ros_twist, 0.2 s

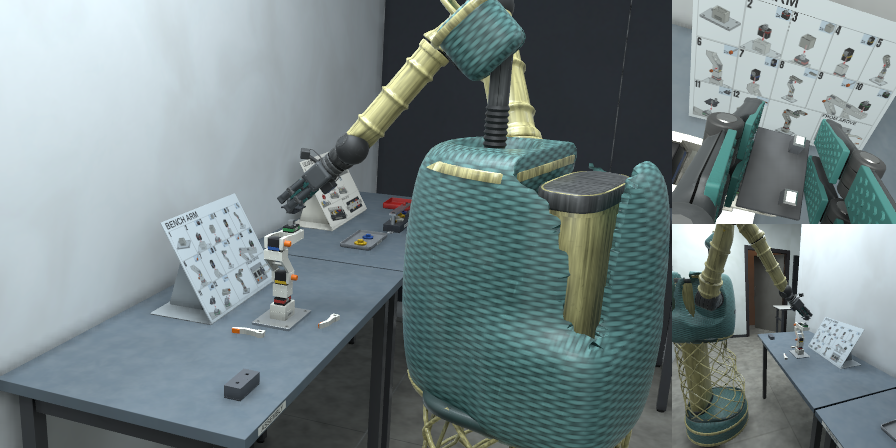R 728 -238 322, 71 18 -68, 24 -97 0, 41. Base. Camera -513 1289 764, 56 -79 -25, -81 -59 3

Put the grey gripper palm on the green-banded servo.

twist: {linear: {x: 0.001, y: 0.003, z: -0.015}, angular: {x: 0.01, y: -0.02, z: 0.04}}
gripper: {position: 0.031}
cmd_vel: {linear: {x: 0.000, y: 0.000}, angular: {z: 0.00}}
